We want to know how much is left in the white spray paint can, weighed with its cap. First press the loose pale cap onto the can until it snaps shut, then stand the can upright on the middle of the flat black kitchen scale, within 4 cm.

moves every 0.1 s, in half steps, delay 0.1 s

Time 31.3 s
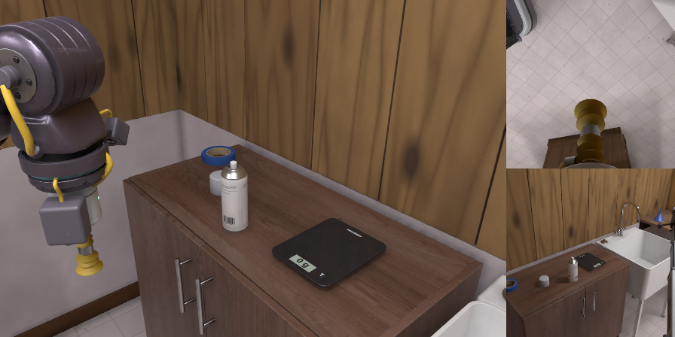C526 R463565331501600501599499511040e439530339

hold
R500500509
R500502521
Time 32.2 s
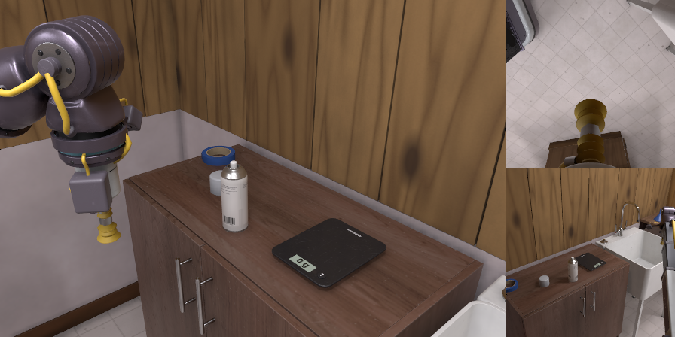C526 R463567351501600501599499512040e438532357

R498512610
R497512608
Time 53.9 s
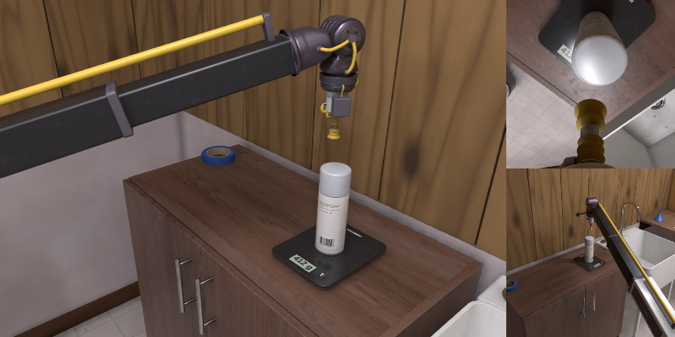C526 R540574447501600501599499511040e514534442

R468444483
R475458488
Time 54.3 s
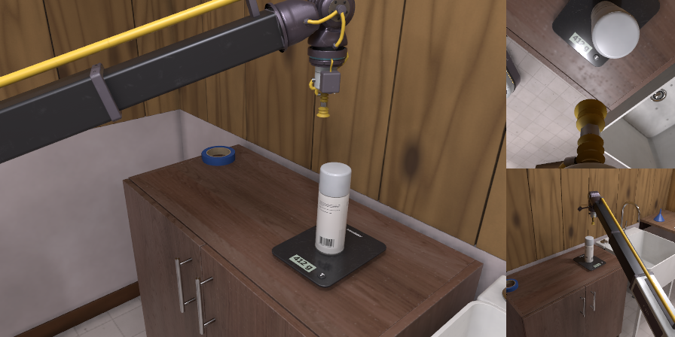C526 R535564444501600501599499511040e509526440

hold
hold
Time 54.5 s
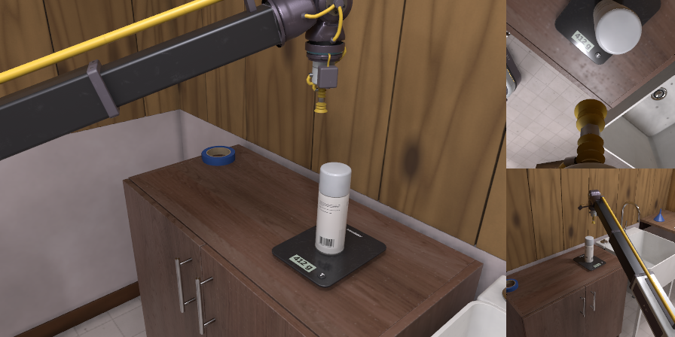C526 R534562444501600501599499511040e508525439

hold
hold
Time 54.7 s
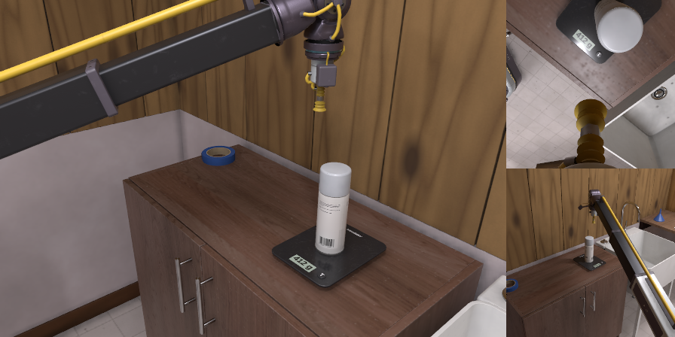C526 R533562444501600501599499511040e508525439

hold
hold
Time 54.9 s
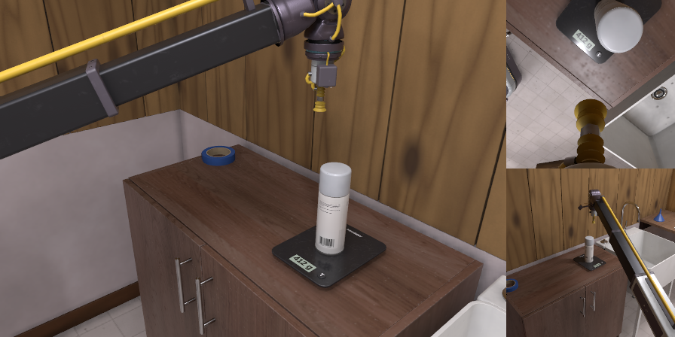C526 R533562444501600501599499511040e508525439

hold
hold
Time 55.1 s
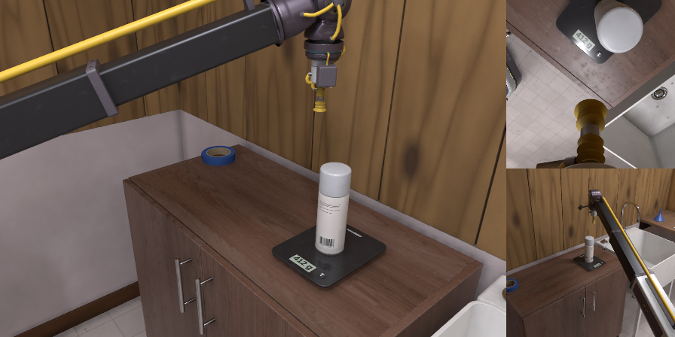C526 R533562444501600501599499511040e508525439

hold
hold
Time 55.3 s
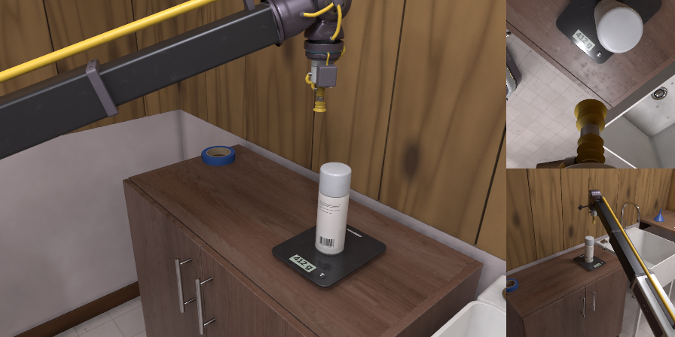C526 R533562444501600501599499511040e508525439

done
